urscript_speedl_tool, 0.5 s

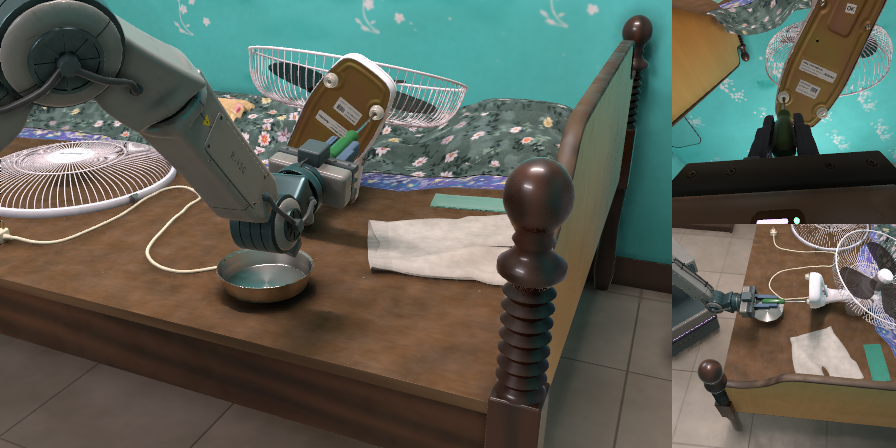R 3 298 987, 42 -13 90, -91 -14 40, 22. Camera 1007, -1 39 92, 100 2 0

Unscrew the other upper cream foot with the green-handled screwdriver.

speedl(in_tool([0.001, -0.005, -0.001, 0.00, 0.00, -2.24]), a=5)
rq_move(255)
